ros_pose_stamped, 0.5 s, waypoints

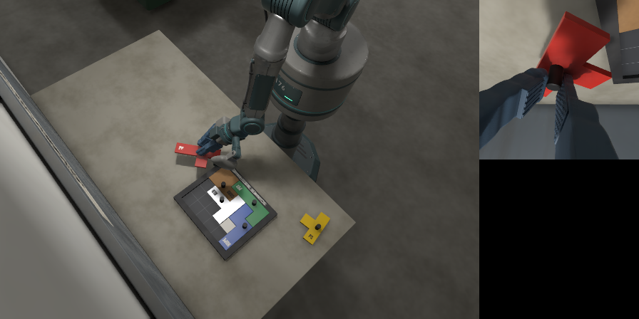R 566 -4 106, 50 -39 -78, 64 77 3, 14. Base. Camera 878 430 1103, -35 -29 -89, -74 67 7
pose: {position: {x: 0.5664, y: -0.0041, z: 0.1056}, orientation: {x: 0.323, y: 0.885, z: -0.102, w: 0.319}}
gripper: {position: 0.0144}
base: {forward: 0.0000, left: 0.0000, turn_left: 0.000}

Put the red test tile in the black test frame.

pose: {position: {x: 0.5973, y: 0.0374, z: 0.1117}, orientation: {x: 0.056, y: 0.942, z: -0.002, w: 0.331}}
gripper: {position: 0.0003}
